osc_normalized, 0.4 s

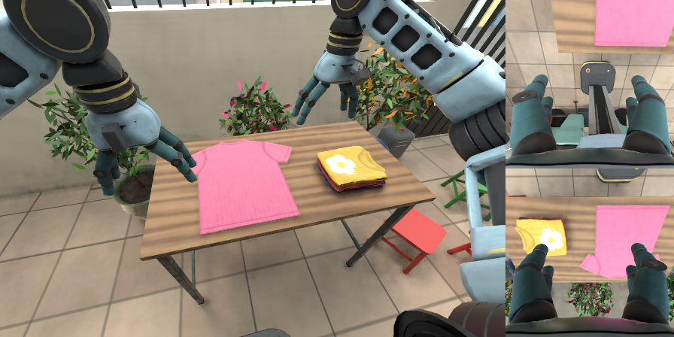R 517 -281 337, 0 0 -100, 0 100 0, 112, tips 19 -66 131, 19 66 131, -19 66 131, -19 -66 131. L 396 103 333, 0 0 -100, 0 -100 0, 112, tips 19 66 131, 19 -66 131, -19 -66 131, -19 66 131. Base. Head -13 46. Camera 129 -17 587, 68 -15 -72, -22 -98 0

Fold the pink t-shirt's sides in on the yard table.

[0.011, 0.001, -0.006, 0.000, 0.000, 0.000, -1.00, 0.000, 0.000, 0.000, 0.000, 0.000, 0.000, 0.000, 0.000, 0.000, 0.000, 0.000, 0.000, 0.012, 0.001, -0.005, 0.000, 0.000, 0.000, -1.00, 0.000, 0.000, 0.000, 0.000, 0.000, 0.000, 0.000, 0.000, 0.000, 0.000, 0.000, 0.000, 0.330, -0.113, 0.000, 0.000, 0.000]
